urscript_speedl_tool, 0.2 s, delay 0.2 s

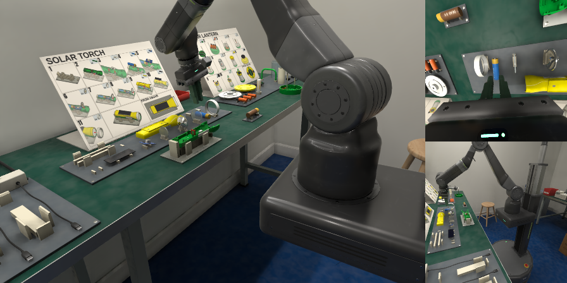R -67 290 1017, 14 98 16, -64 21 -74, 12. Base. Camera 370, -2 41 91, 100 5 0

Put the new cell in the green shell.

speedl(in_tool([0.000, 0.000, 0.000, 0.00, 0.00, 0.00]), a=5)
rq_move(227)
set_base([0.000, 0.000, 0.00])
